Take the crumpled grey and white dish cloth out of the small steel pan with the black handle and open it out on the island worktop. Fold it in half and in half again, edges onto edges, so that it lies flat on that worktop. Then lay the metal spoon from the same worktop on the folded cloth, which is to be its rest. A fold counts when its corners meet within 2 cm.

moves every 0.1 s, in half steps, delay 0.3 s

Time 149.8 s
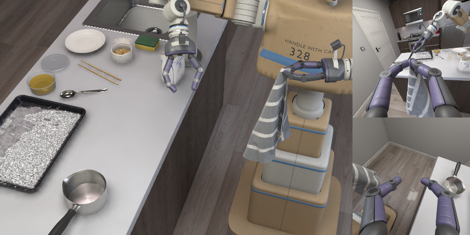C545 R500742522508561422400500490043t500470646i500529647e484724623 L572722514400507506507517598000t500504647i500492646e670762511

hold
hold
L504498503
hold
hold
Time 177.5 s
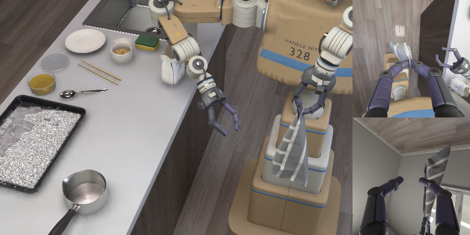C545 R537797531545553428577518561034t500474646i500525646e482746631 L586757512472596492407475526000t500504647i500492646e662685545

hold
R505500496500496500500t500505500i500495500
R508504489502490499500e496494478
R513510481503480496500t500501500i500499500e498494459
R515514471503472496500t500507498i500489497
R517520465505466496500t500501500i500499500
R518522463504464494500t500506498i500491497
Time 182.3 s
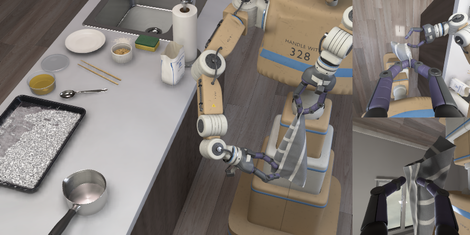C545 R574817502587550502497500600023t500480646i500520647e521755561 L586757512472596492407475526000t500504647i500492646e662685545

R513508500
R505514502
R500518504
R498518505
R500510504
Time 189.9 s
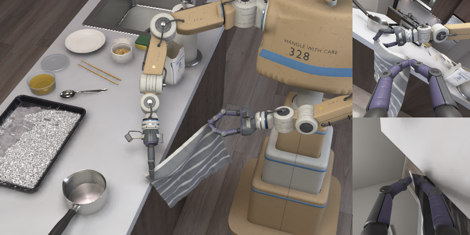C545 R471823507499556417500583556000t500494647i500509648e483750612 L522798539403520516504448585000t500504647i500491646e642759525

hold
hold
hold
hold
hold
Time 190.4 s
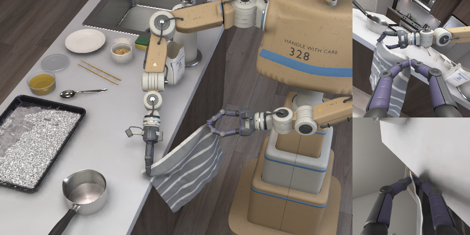C545 R469824510493556417504583556000t500494647i500509648e483751613 L522798539403519516504448585000t500504647i500491646e642761526

R504494498
hold
hold
R503496501
hold
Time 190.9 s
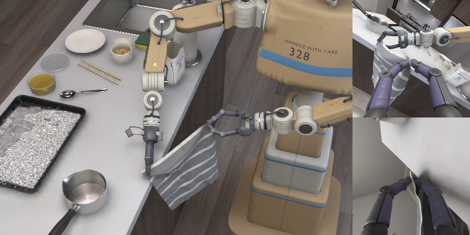C545 R469824510493556417504583556000t500494647i500509648e483750613 L522798539403519516504448585000t500504647i500491646e642761526

hold
hold
hold
hold
hold
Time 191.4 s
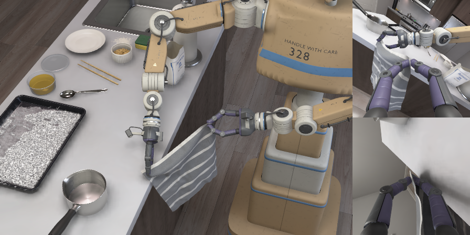C545 R469824510493556417504583556000t500494647i500509648e483750613 L522798539403519516504448585000t500504647i500491646e642761526

hold
hold
hold
hold
hold
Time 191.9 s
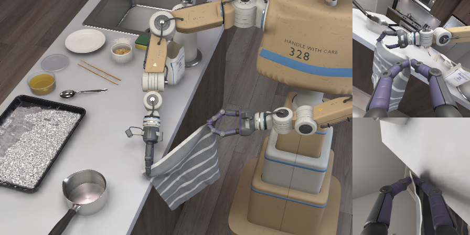C545 R469824510493556417504583556000t500494647i500509648e483750613 L522798539403519516504448585000t500504647i500491646e642761526

hold
hold
hold
hold
hold
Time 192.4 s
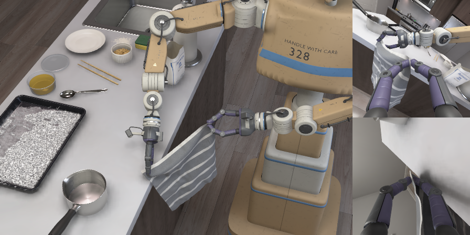C545 R469824510493556417504583556000t500494647i500509648e483750613 L522798539403519516504448585000t500504647i500491646e642761526

hold
hold
hold
hold
hold
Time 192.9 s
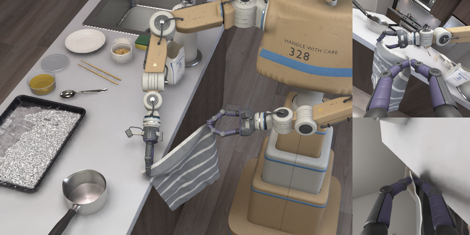C545 R469824510493556417504583556000t500494647i500509648e483750613 L522798539403519516504448585000t500504647i500491646e642761526

hold
hold
hold
hold
hold
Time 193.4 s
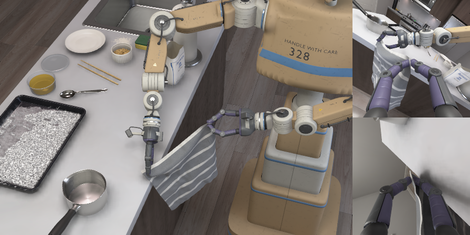C545 R469824510493556417504583556000t500494647i500509648e483750613 L522798539403519516504448585000t500504647i500491646e642761526

hold
hold
hold
hold
hold
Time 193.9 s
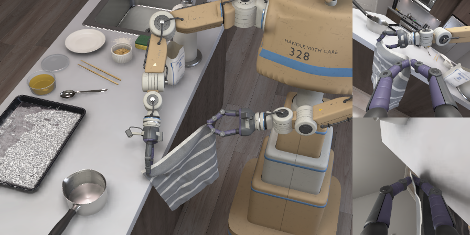C545 R469824510493556417504583556000t500494647i500509648e483750613 L522798539403519516504448585000t500504647i500491646e642761526

hold
R497496546500510500500 L515510526500506500500t500467476i500543467
R493496592500522500500 L524524550499510498500t500480487i500530481
R494496618500528500500 L528528562498512496500t500510498i500498497
R495496620500530500500 L528530564498512496500t500528499i500473500
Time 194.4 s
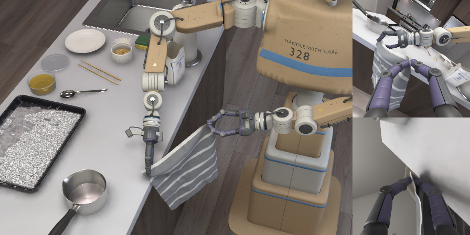C545 R468824512491556418506583556000t500494647i500509648e482750616 L523799541403519517505448585000t500504647i500491646e642761525

R491498611500528500500 L528530558499510498500t500530500i500467501
R482498602500526500500 L530528554499510498500t500526500
R460498583500522500500 L533520546t500511499i500488500
R435498569502518499500 L538516542501504497500i500497500
R419498552504514498500 L542508527505498497500
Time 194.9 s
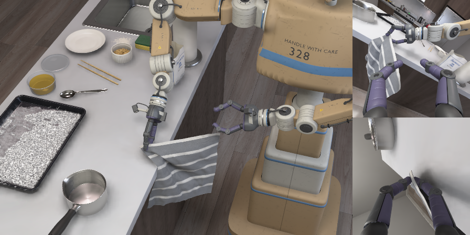C545 R465824541471556422519583553000t500494647i500509648e483749641 L529807556406522526512449585054t500535646i500465646e644764525

R410498543504512498500 L544502508510494497500
R409498541505512497500 L550496489513490496500
R409498546505512497500 L553492477514486493500
R411498551505512497500 L554486470516484492500
R415498554505512497500 L555488467519484493500
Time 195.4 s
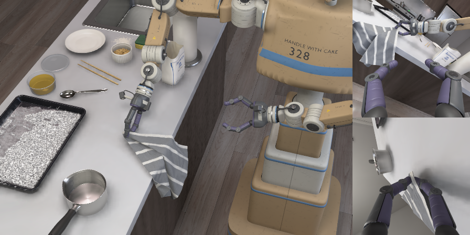C545 R444824555463559428527581552000t500494647i500509648e485747647 L540810560406523524507443582061t500539646i500462646e650766521

R425498565505512497500 L557488466519484493500
R442498570505510497500 L555488467519484493500
R464498582507510497500 L555486467519484493500
R478498588507510497500 L555488467519484493500
R491498587505508497500e516496534 L551488471517484494500
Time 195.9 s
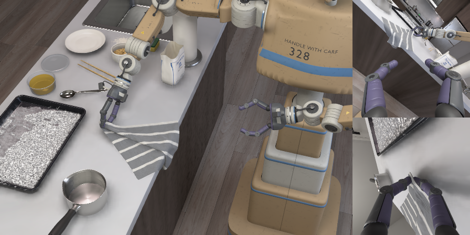C545 R424825569458563434534578553000t500494647i500509648e485747648 L552807552405526515493432573061t500539646i500462646e661764515

R498498579505504497500e515498535 L543490475514486493500
R503498561504502498500 L529492482509492496500
R505498547504502498500 L519496489505496497500
R505498529
R505496515
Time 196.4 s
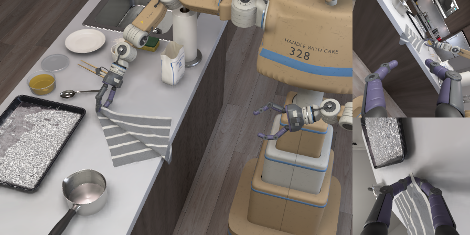C545 R419826591456567440540574554000t500494647i500509648e490745658 L565805544405530506479423560061t500539646i500462646e675761510

L503496501
hold
hold
hold
hold
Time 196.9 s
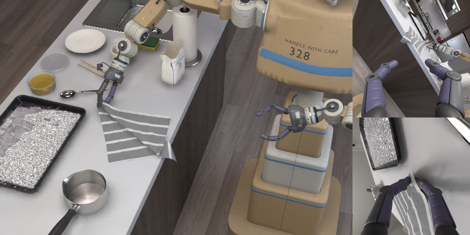C545 R420826595456568441541573555000t500494647i500509648e491744660 L565805543405531506479422559061t500539646i500462646e676761510

hold
hold
hold
hold
hold
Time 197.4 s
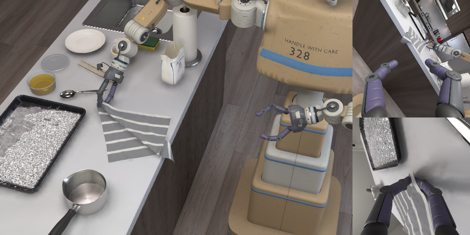C545 R420826595456568441541573555000t500494647i500509648e491744660 L565805543405531506479422559061t500539646i500462646e676761510

hold
Rt500532478i500454464
Rt500520486i500467477
Rt500494497i500498494
Rt500475500i500522499
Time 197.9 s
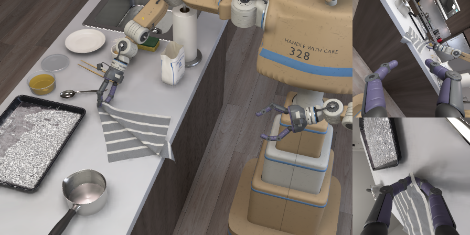C545 R420826595456568441541573555000t500494647i500509648e491744660 L565805543405531506479422559061t500539646i500462646e676761510

Rt500472501i500527500
Rt500478501i500525502
Rt500492500
Rt500499500i500513501
Rt500501500i500514501
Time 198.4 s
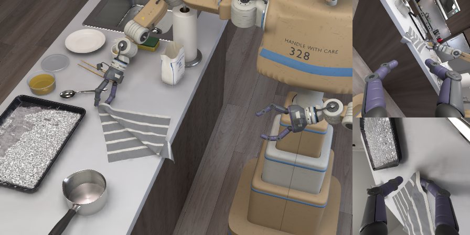C545 R420825594456568441540573555041t500467646i500524646e491744660 L565805543405531506479422559061t500539646i500462646e676761510

Ri500515501
Ri500516501
Ri500517501
Ri500518501
R503504507i500518501
R503502510i500519501
R496502520i500519501
R490500529i500519501
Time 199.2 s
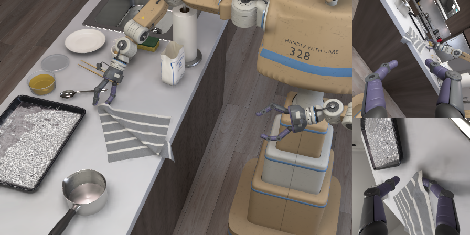C545 R419825594456568441540573555046t500466646i500528646e491744660 L565805543405531506479422559061t500539646i500462646e676761510

R481496538501498502500i500519501
R477490540503496505500
R482474531505490511500
R490456516506484517500
R503452492509478524500i500507500
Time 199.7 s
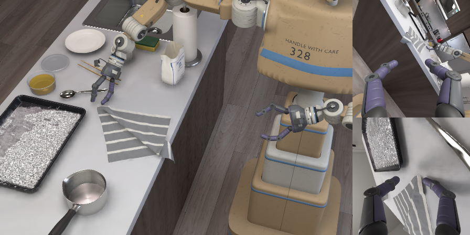C545 R416824599457568441540573555052t500466646i500534646e491744660 L565805543405531506479422559061t500539646i500462646e676761510

R514458473513478527500i500491500
R523472456514476529500i500486500
R528484447516476528500i500487499
R530492443516476528500e493504490
R530494443516478528500
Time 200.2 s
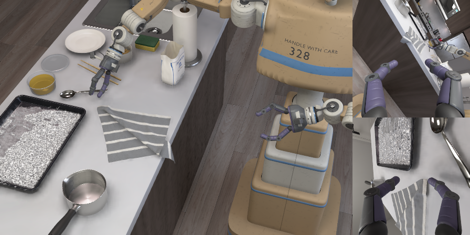C545 R416815597454565439514573567058t500466646i500540647e492740663 L566805543405531506479422559061t500539646i500462646e676761510

R530494443516478528500 L504498503
R530494443517476530500
R531494445516476528500
R530494443514476529500
R530496443516478528500
